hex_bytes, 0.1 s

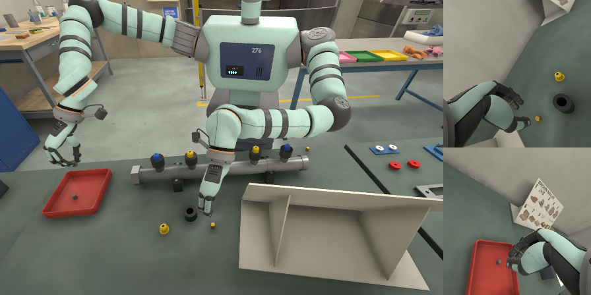R -406 386 390, 0 100 0, -57 0 -82, 4, tips 13 30 104, 20 46 105, 5 48 105. L -27 430 286, 1 100 0, 27 -1 96, 25, tips 13 -21 105, 20 -58 106, 6 -58 106. Base. Camera 528, 0 65 76, 100 0 0

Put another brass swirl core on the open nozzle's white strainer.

7DF81691B7FF7F87E0FFF8008008008008008008008008007FD7E889481780879FB26800800800800800800800800800800800800
